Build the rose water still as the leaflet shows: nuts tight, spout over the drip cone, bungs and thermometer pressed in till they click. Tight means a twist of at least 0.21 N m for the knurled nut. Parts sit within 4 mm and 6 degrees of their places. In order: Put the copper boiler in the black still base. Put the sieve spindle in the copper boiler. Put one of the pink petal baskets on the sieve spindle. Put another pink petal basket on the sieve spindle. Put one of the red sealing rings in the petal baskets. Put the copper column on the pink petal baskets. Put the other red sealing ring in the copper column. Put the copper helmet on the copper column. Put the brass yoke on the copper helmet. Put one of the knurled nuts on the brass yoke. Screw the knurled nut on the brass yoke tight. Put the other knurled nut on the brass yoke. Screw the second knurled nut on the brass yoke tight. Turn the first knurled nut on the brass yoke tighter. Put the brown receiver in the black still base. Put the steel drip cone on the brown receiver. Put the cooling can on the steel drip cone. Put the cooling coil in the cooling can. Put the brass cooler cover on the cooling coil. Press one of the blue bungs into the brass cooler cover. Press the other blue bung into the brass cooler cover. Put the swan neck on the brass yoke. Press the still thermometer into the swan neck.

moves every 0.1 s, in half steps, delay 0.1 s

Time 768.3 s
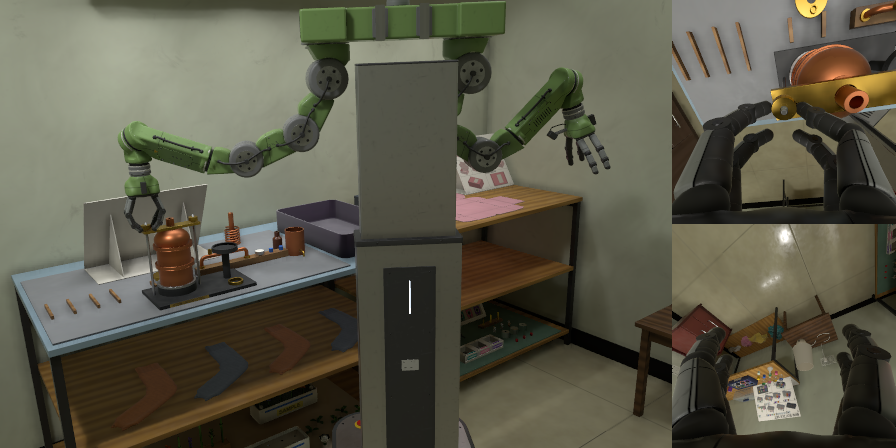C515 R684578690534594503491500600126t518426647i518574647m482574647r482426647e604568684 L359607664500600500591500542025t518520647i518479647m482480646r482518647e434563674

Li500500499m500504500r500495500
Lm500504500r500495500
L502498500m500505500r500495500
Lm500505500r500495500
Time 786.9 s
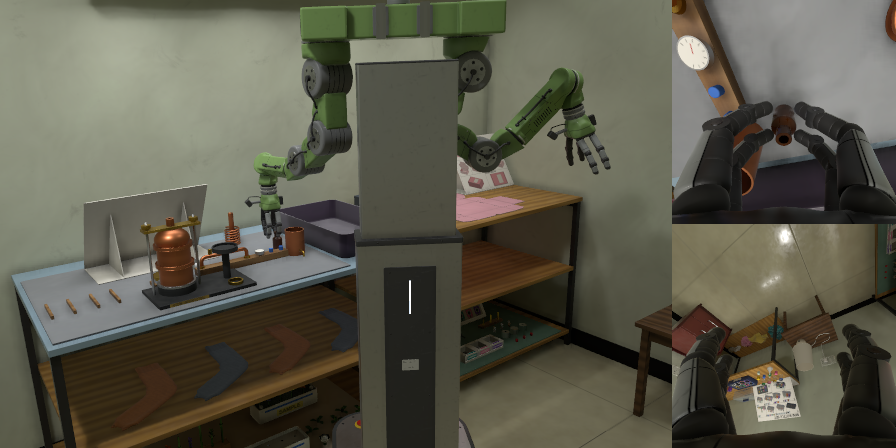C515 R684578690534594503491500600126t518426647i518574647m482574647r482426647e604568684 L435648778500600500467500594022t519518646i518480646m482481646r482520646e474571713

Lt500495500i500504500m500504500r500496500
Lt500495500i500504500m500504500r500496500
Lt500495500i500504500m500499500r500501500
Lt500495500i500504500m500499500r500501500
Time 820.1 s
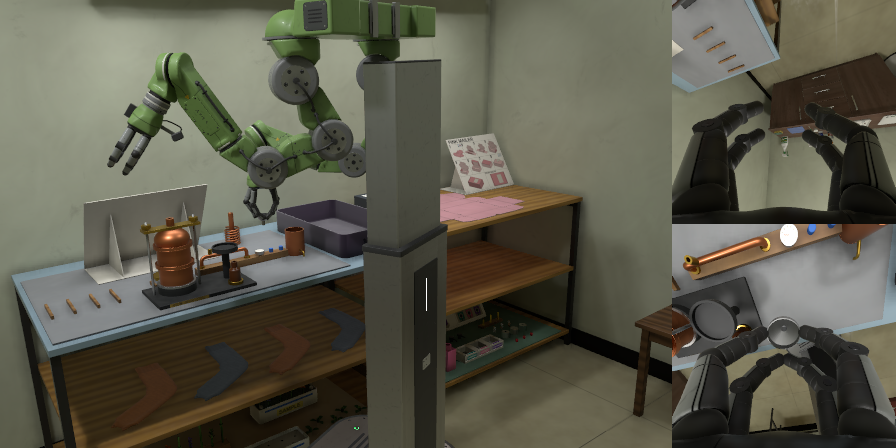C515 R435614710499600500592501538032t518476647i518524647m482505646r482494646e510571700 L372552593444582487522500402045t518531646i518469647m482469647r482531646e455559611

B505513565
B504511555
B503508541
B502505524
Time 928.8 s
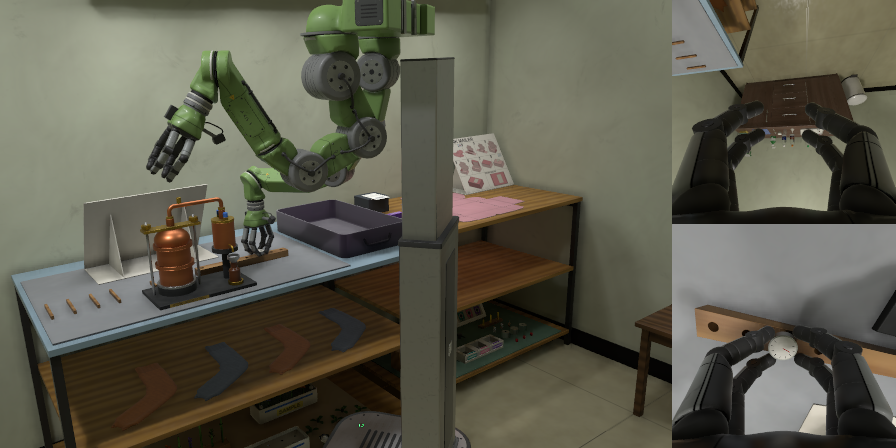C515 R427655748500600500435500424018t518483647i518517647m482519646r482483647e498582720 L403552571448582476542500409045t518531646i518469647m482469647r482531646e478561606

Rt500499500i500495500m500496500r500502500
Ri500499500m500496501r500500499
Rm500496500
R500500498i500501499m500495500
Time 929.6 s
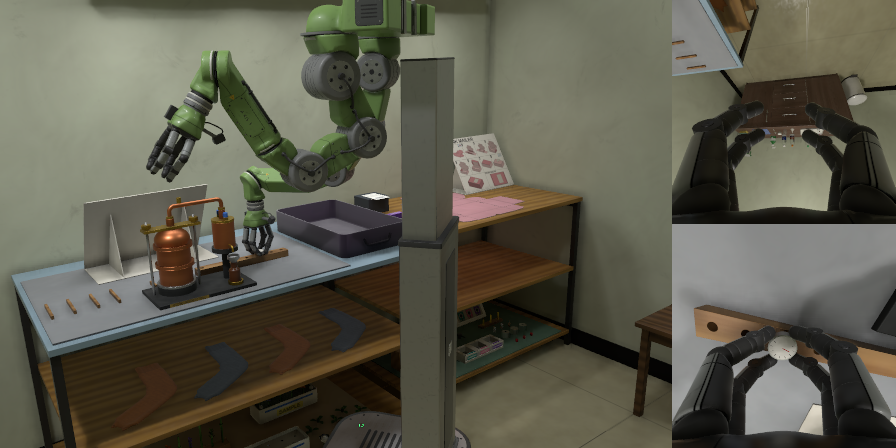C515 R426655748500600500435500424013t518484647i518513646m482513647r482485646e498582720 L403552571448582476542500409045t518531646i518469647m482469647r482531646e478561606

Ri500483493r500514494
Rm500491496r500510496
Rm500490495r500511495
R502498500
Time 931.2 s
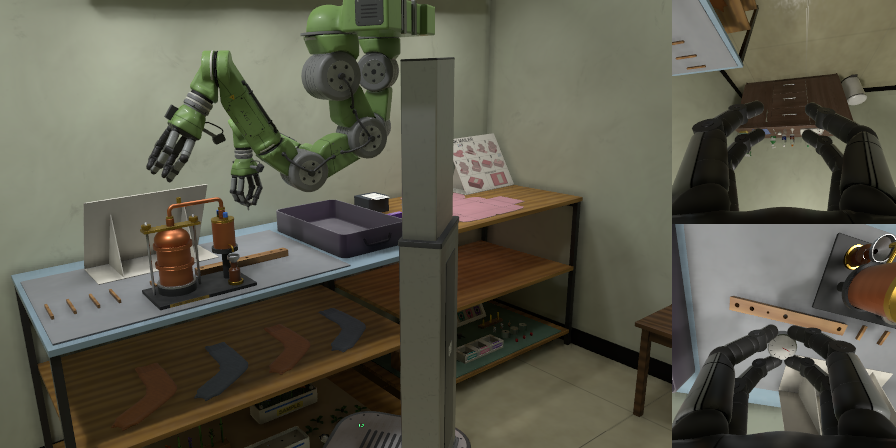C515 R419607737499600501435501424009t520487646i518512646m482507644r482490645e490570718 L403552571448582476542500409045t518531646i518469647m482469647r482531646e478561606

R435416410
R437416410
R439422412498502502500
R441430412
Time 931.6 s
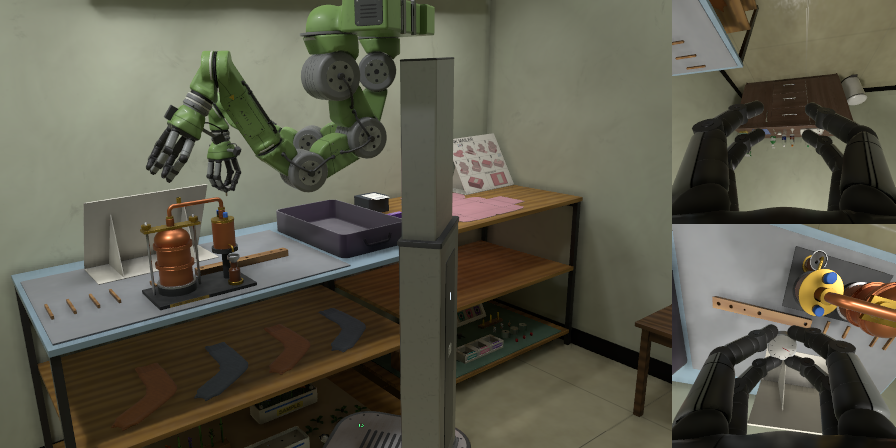C515 R405590719500600501435501424009t520487646i518512646m482507644r482490645e477556712 L402552571448582476542500409045t518531646i518469647m482469647r482531646e478561606

R439442412
R433454408
R430470406
R429480408500502502500
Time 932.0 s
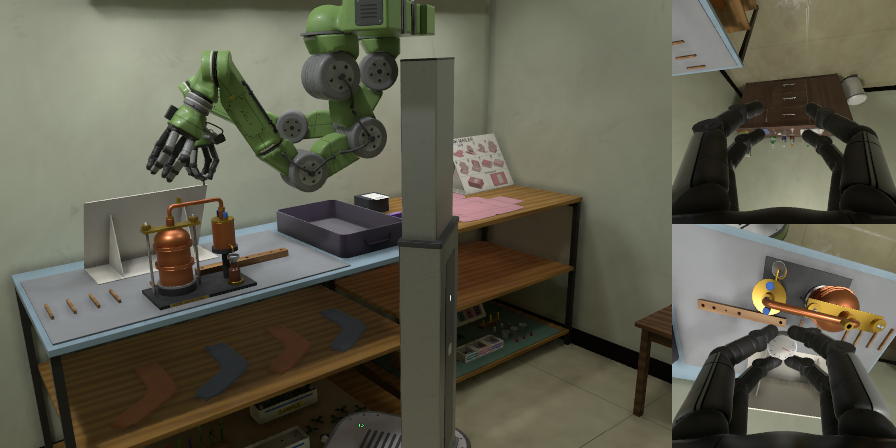C515 R392578700501600501434501425009t520487646i518512646m482507644r482490645e464543704 L403552571448582476542500409045t518531646i518469647m482469647r482531646e478561606

R442492424
R459502447
R478518473
R492528492
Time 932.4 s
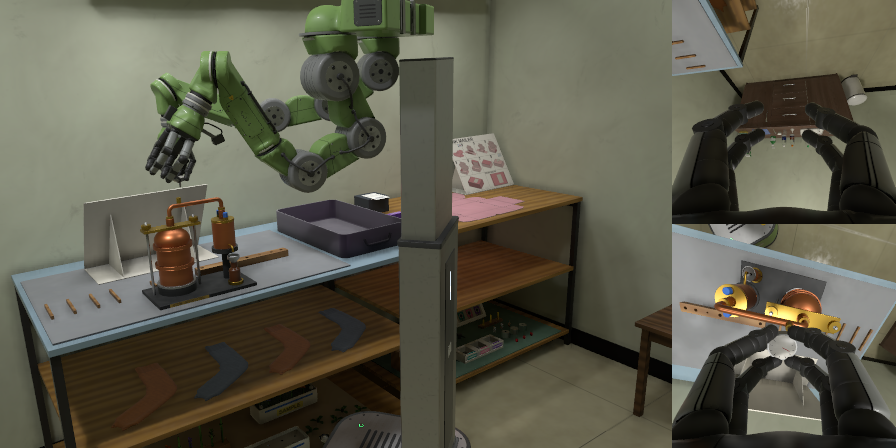C515 R379576684501600501433502426009t520487646i518512646m482507644r482490645e453534695 L402552571448582476542500409045t518531646i518469647m482469647r482531646e478561606

R504528504
hold
R502502504
hold
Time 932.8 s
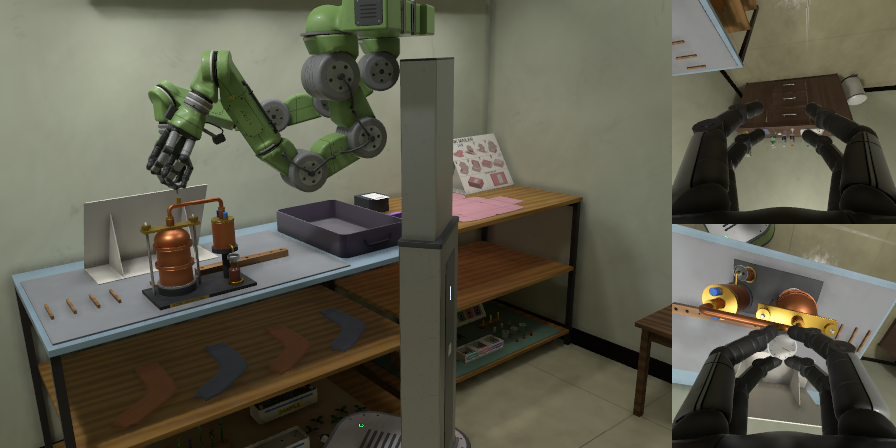C515 R378581682500600501433501426009t520487646i518512646m482507644r482490645e453535694 L403552571448582476542500409045t518531646i518469647m482469647r482531646e478561606

R504500500
hold
hold
hold
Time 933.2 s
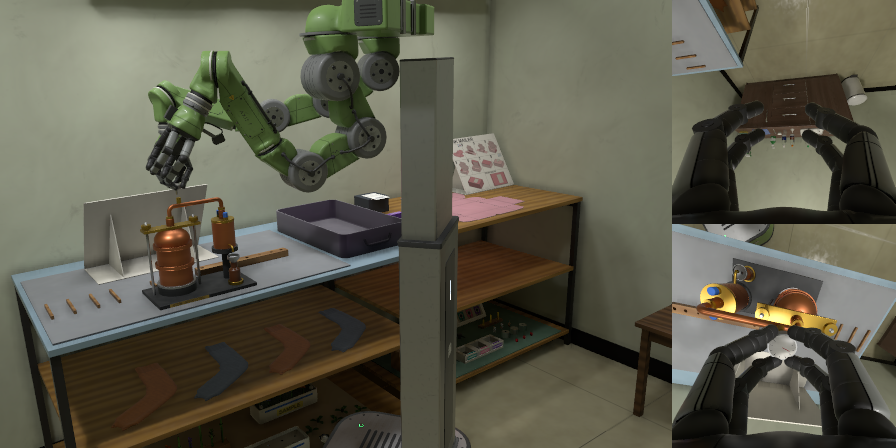C515 R378581682500600501433500426009t520487646i518512646m482507644r482490645e453535694 L402552571448582476542500409045t518531646i518469647m482469647r482531646e478561606

hold
hold
R506498502
hold
R506498504
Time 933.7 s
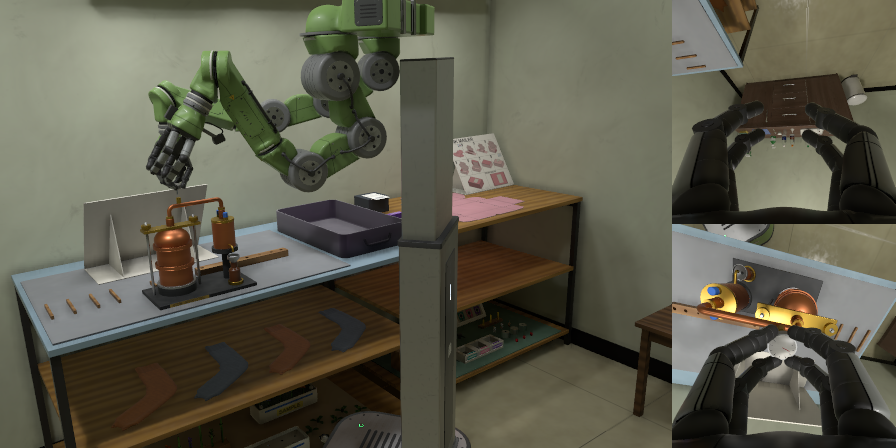C515 R378581682500600501433500426009t520487646i518512646m482507644r482490645e453535694 L402552571448582476542500409045t518531646i518469647m482469647r482531646e478561606

hold
hold
R506502502496498498500
R506508504492496498500
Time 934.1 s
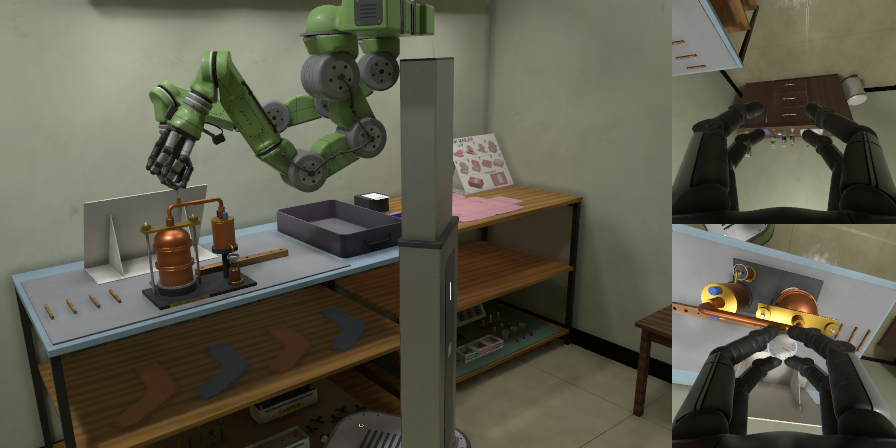C515 R378581683500600501433500426009t520487646i518512646m482507644r482490645e453536695 L402552571448582476542500409045t518531646i518469647m482469647r482531646e478561606

R506506504492496500500
R506502502
hold
hold
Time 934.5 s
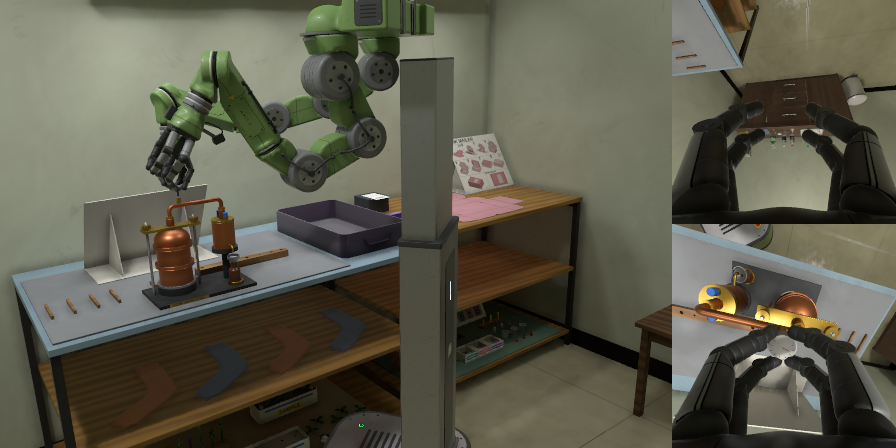C515 R378583683501600496435498424009t520487646i518512646m482507644r482490645e453536696 L402552571448582476542500409045t518531646i518469647m482469647r482531646e478561606

hold
hold
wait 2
R504500502
hold
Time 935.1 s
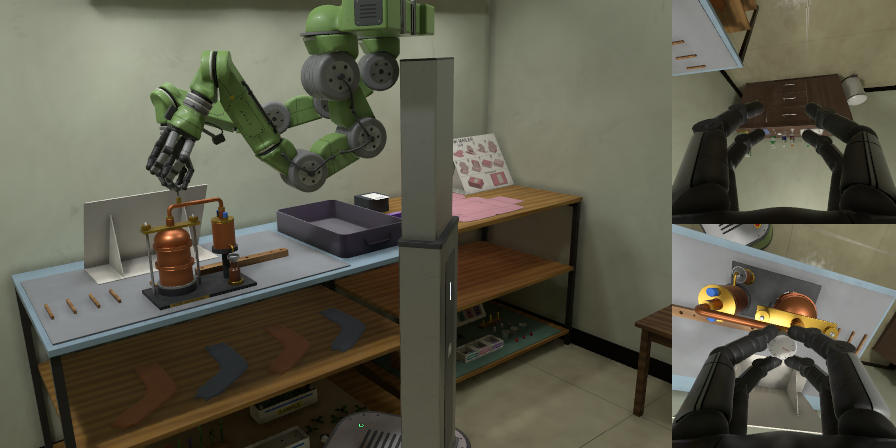C515 R379583683501600496435498424009t520487646i518512646m482507644r482490645e453536696 L402552571448582476542500409045t518531646i518469647m482469647r482531646e478561606

R506504500
R506508500
R506510500
R504508502
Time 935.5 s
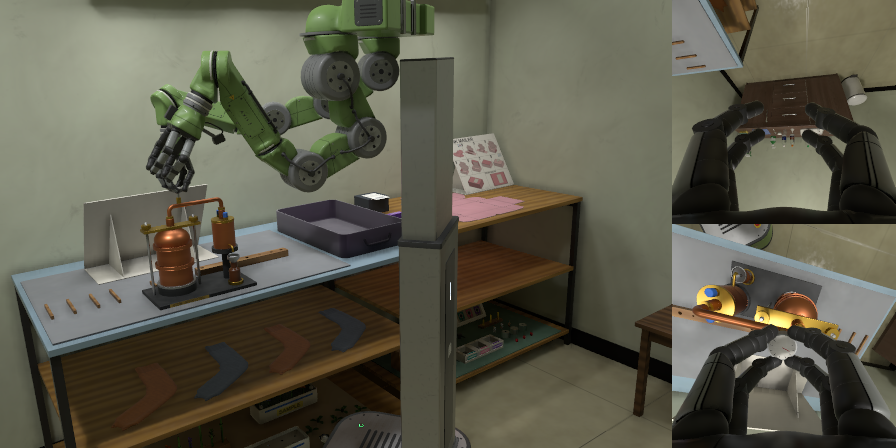C515 R379584683501600496435498424009t520487646i518512646m482507644r482490645e453537696 L402552571448582476542500409045t518531646i518469647m482469647r482531646e478561606

hold
hold
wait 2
R506502502
R506506502
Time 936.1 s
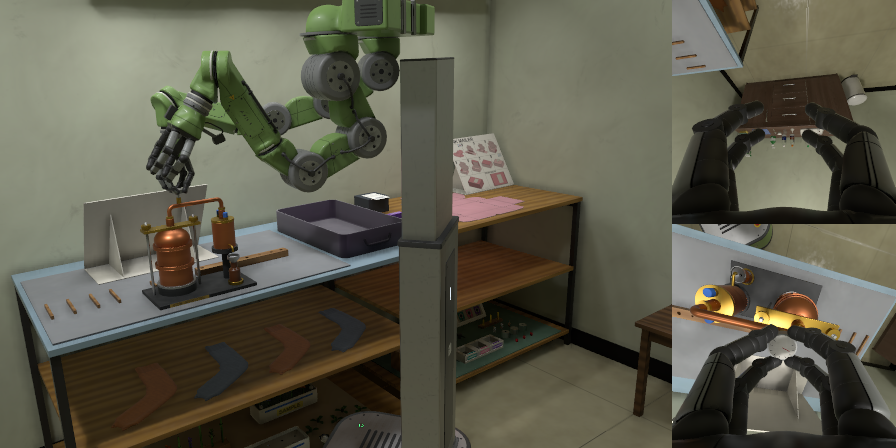C515 R379585683501600496435498424009t520487646i518512646m482507644r482490645e453537696 L402552571448582476542500409045t518531646i518469647m482469647r482531646e478561606

R506508500
R504510500
R504510500
R504510500
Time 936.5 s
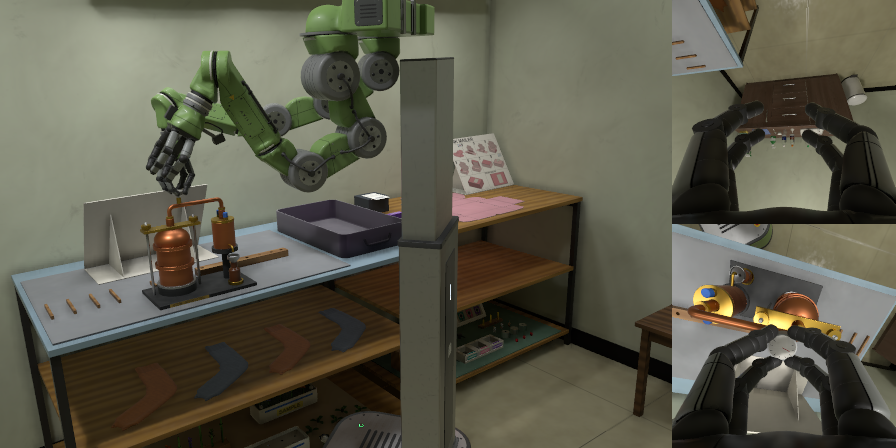C515 R379586683501600496435498424009t520487646i518512646m482507644r482490645e454538696 L402552571448582476542500409045t518531646i518469647m482469647r482531646e478561606

R506512500
R506512500500500498500
hold
hold
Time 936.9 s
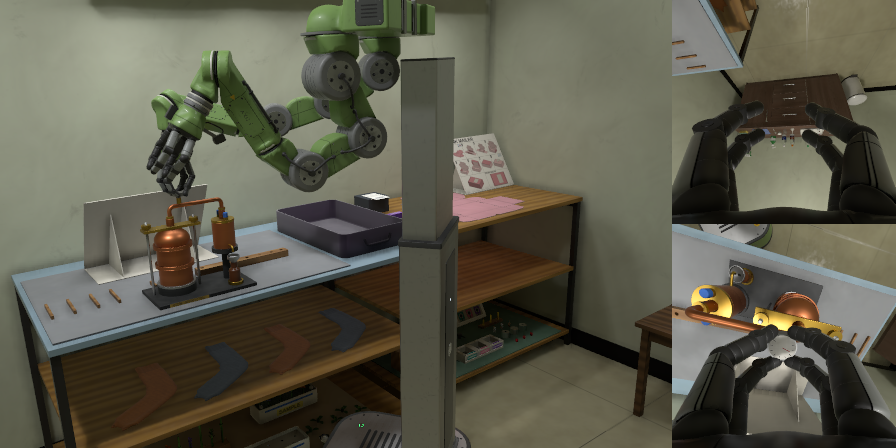C515 R379587683501600497435498424009t520487646i518512646m482507644r482490645e454538696 L403552571448582476542500409045t518531646i518469647m482469647r482531646e478561606

hold
hold
R504498502
hold
hold
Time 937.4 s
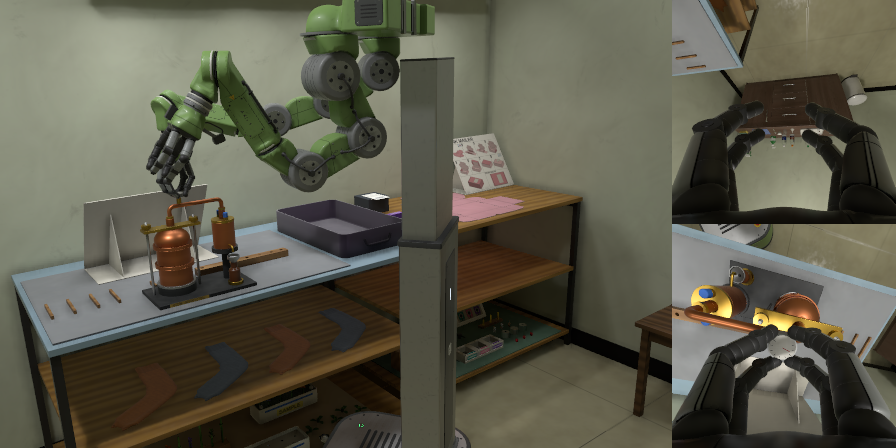C515 R379588683501600497435498424009t520487646i518512646m482507644r482490645e453538696 L403552571448582476542500409045t518531646i518469647m482469647r482531646e478561606

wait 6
R504502500t499508497i500486494m500492497r500510496
R506504500t499501499i500496497m500501500r500501499
Rt499493500i500507500m500512502r500491501
R506504502t499490501i500511501m500515503r500488502
R504504502t499490501i500511501m500516503r500486502
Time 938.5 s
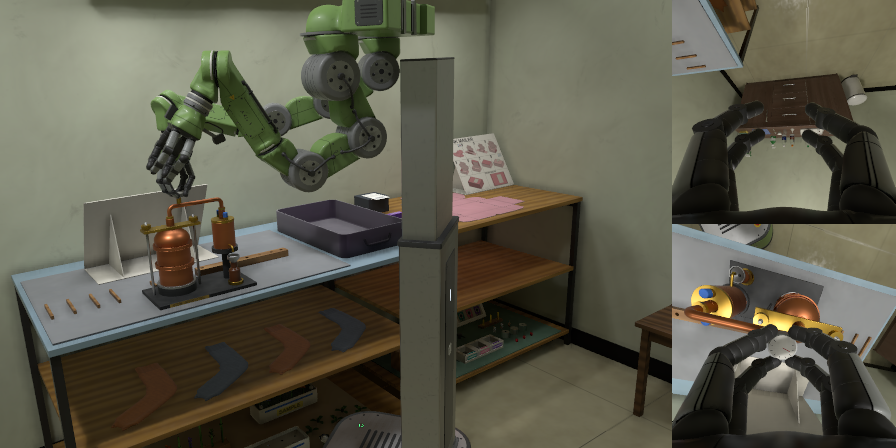C515 R379588683501600497435498424012t520486646i518513646m482509644r482489644e454538696 L403552571448582476542500409045t518531646i518469647m482469647r482531646e478561606

R504498502t498494501
R504476500t499499500i500503500m500503500r500497500
R510458501
R526452504i500499500
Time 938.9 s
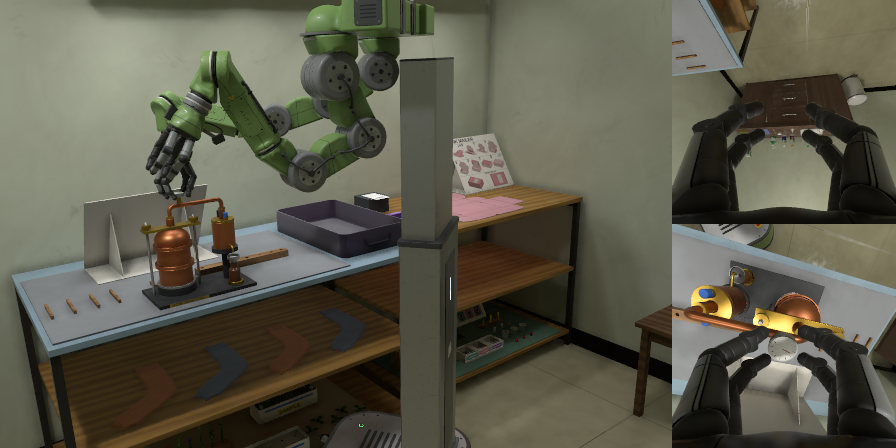C515 R379587683502600496435498424032t518476647i518524647m482524647r482476646e454538696 L402552571448582476542500409045t518531646i518469647m482469647r482531646e478561606

R546464507r500501500
R563474512
R573482514
R577486517
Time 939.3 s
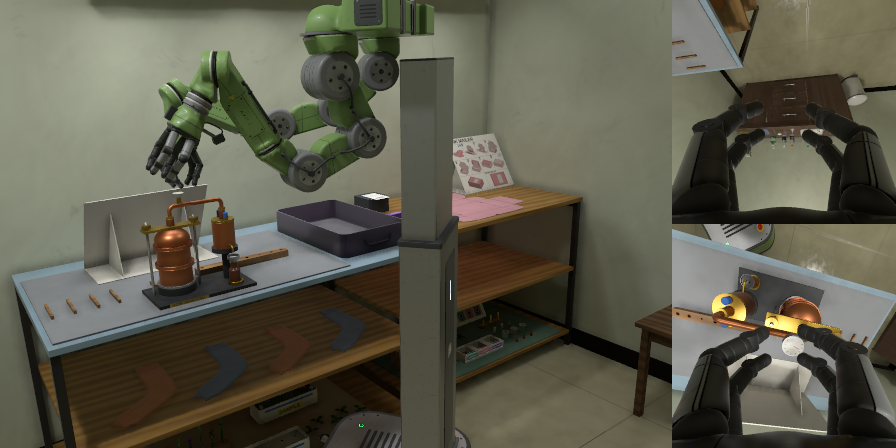C515 R386579684501600496435498424030t519477647i518523647m482523647r482477646e458543697 L402552571448582476542500409045t518531646i518469647m482469647r482531646e478561606

R583484517
R591482515
R595482514
R583482513
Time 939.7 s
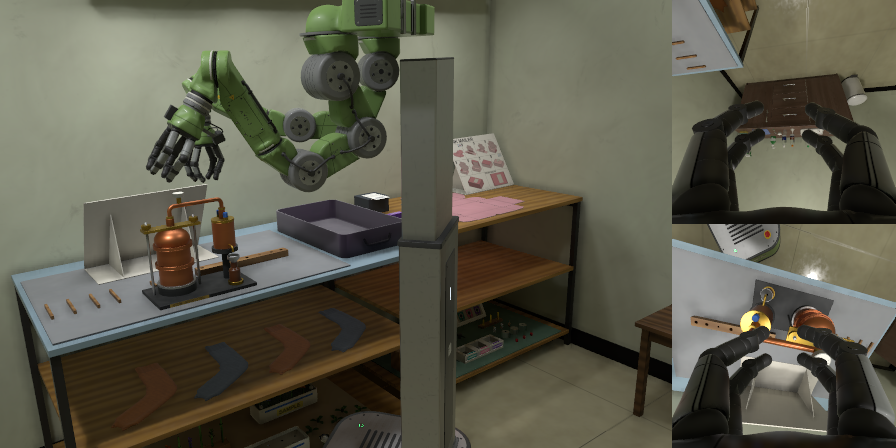C515 R402576687500600496435497424030t519477647i518523647m482523647r482477646e474542699 L402552571448582476542500409045t518531646i518469647m482469647r482531646e478561606

R565486514
R539492510
hold
R504500502
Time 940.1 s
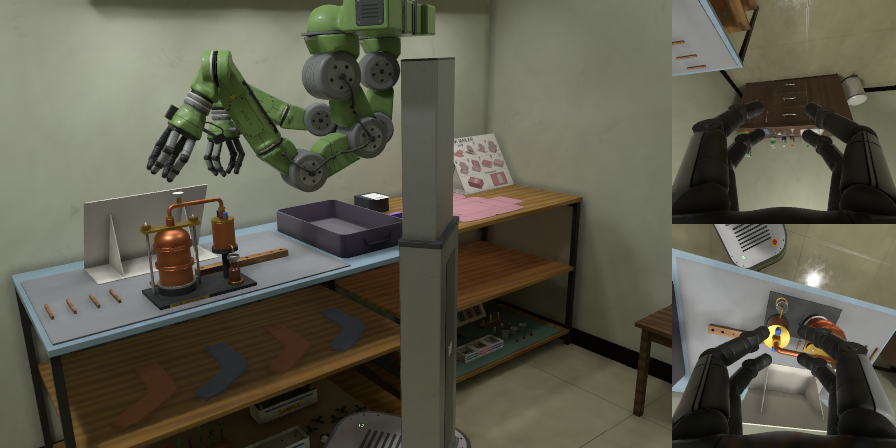C515 R416573689500600496435497424030t519477647i518523647m482523647r482477646e486539701 L403552571448582476542500409045t518531646i518469647m482469647r482531646e478561606

hold
hold
hold
hold
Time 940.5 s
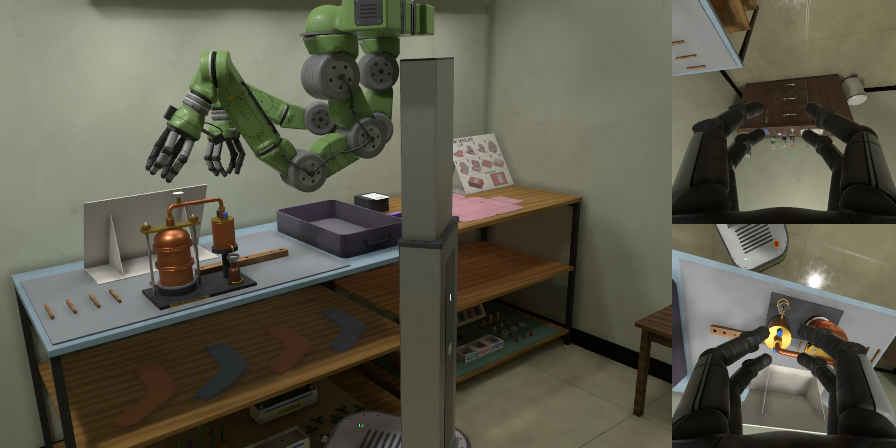C515 R416574689502600496435498424030t519477647i518523647m482523647r482477646e486538701 L402552571448582476542500409045t518531646i518469647m482469647r482531646e478561606

hold
hold
hold
R500500500
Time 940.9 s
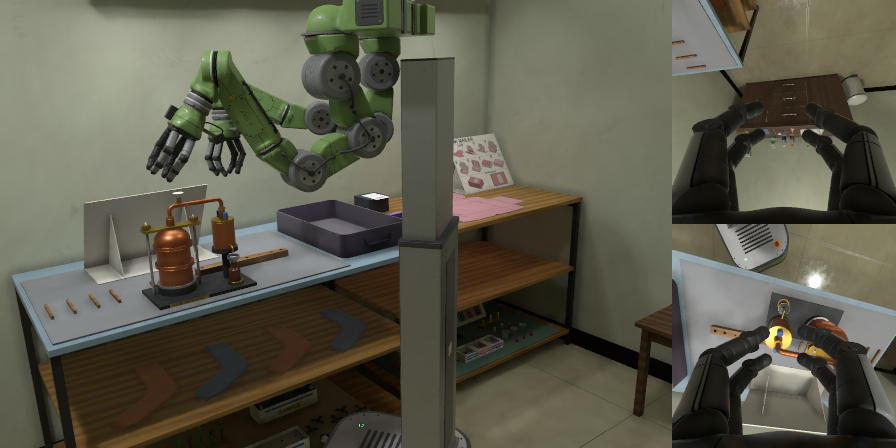C515 R416573689502600497435498424030t519477647i518523647m482523647r482477646e486538701 L403552571448582476542500409045t518531646i518469647m482469647r482531646e478561606

R500500500
hold
hold
hold
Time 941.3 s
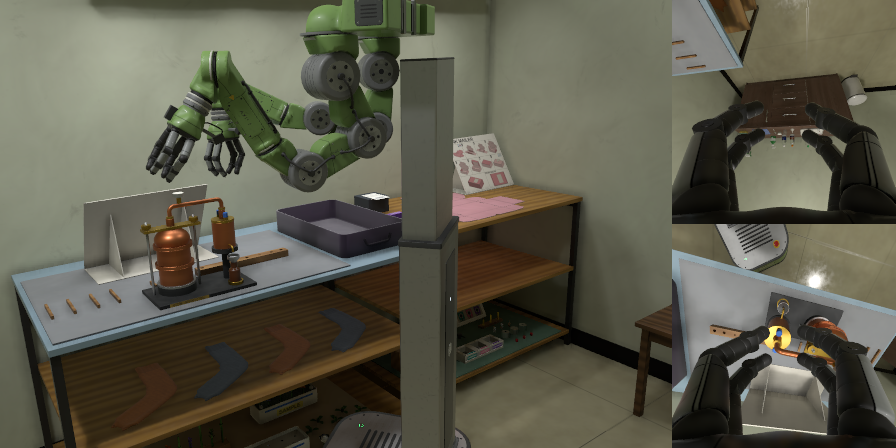C515 R415574689502600497435498424030t519477647i518523647m482523647r482477646e486538701 L402552571448582476542500409045t518531646i518469647m482469647r482531646e478561606

hold
hold
hold
hold
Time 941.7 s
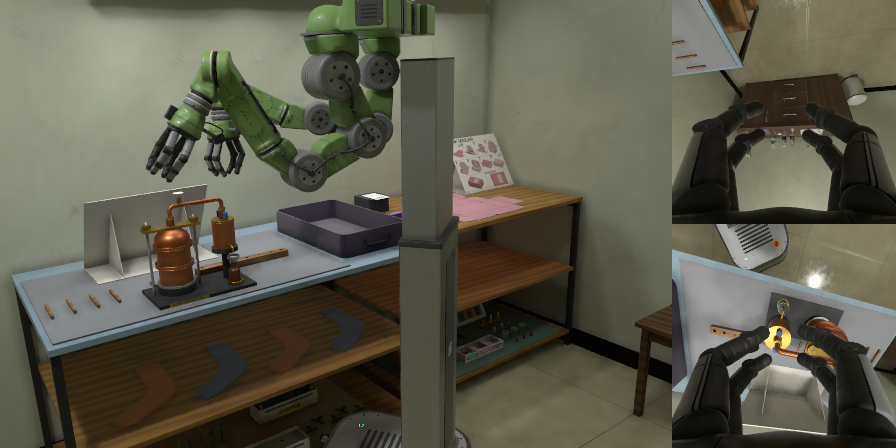C515 R415574689502600497435498424030t519477647i518523647m482523647r482477646e486539701 L402552571448582476542500409045t518531646i518469647m482469647r482531646e478561606

hold
hold
hold
hold
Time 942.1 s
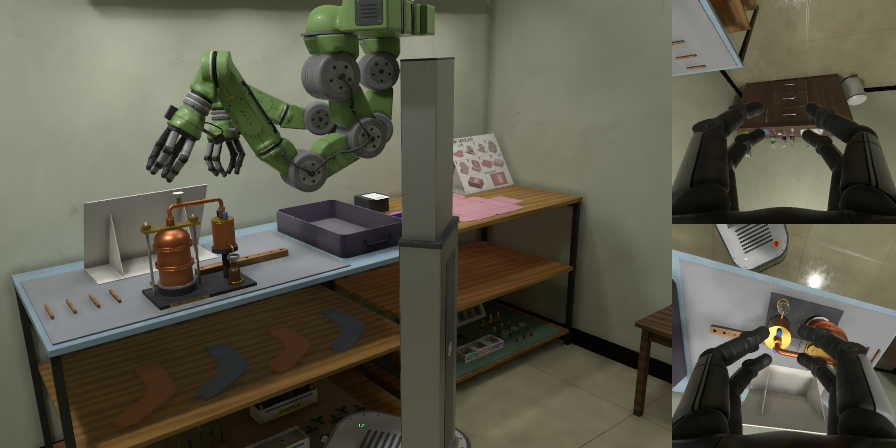C515 R415574689502600497435498424030t519477647i518523647m482523647r482477646e486539701 L402552571448582476542500409045t518531646i518469647m482469647r482531646e478561606

done
